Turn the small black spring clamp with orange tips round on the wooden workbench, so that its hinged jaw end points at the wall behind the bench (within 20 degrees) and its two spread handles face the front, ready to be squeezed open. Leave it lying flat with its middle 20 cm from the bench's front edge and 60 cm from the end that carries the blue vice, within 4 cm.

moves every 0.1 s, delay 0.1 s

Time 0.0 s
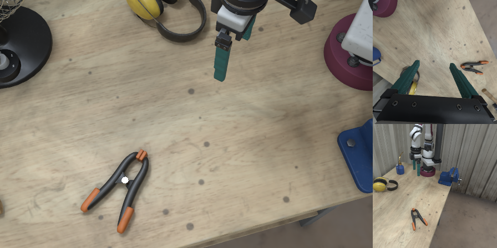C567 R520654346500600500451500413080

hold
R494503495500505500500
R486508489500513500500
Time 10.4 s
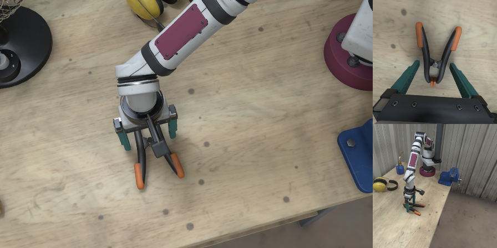C567 R482702327500600500404500472080

R500473499
R500457499
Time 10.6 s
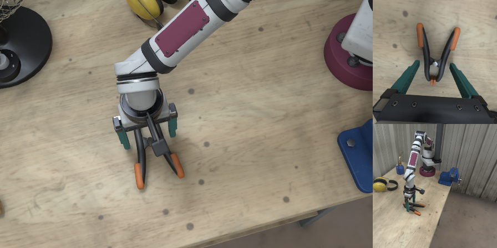C567 R482698327500600500404500472080

R500448500
R500448500
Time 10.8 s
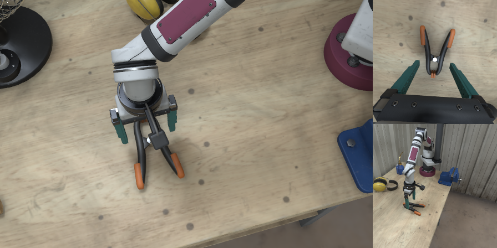C567 R482689327500600499404500472080

R500456501
R500474501
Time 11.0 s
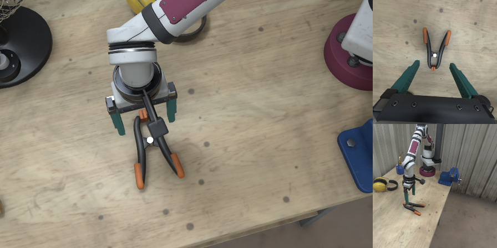C567 R482678327500600499404500472080

R501491501
hold
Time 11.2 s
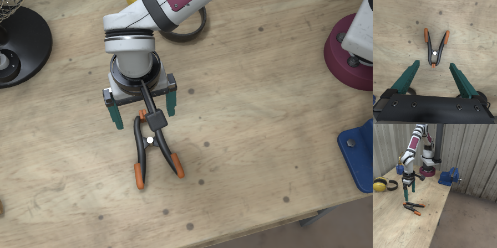C567 R482674327500600499404500472080

R500500500
hold
hold
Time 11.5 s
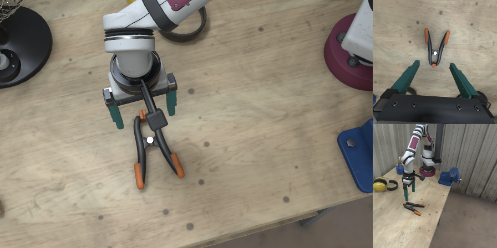C567 R482674327500600500404500472080

hold
hold
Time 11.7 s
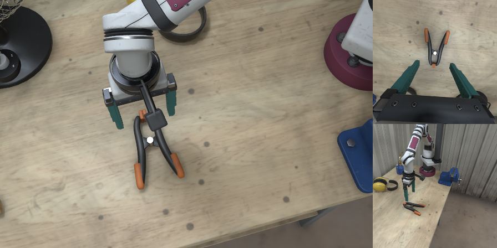C567 R482674327500600500404500472080

hold
hold
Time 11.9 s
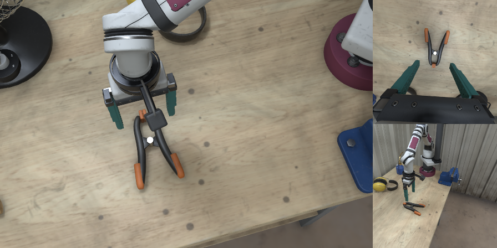C567 R482674327500600500404500472080

hold
hold
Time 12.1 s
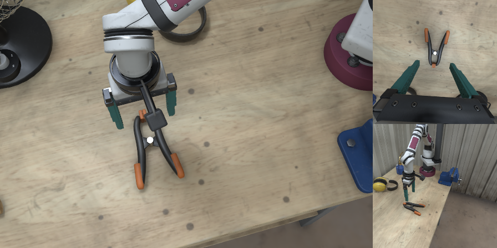C567 R482674327500600500404500472080

hold
hold
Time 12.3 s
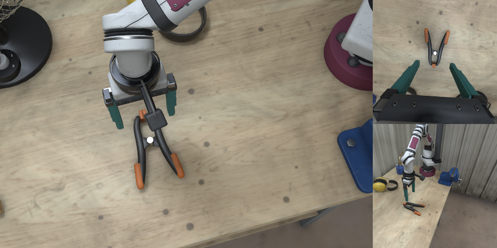C567 R482674327500600500404500472080

done
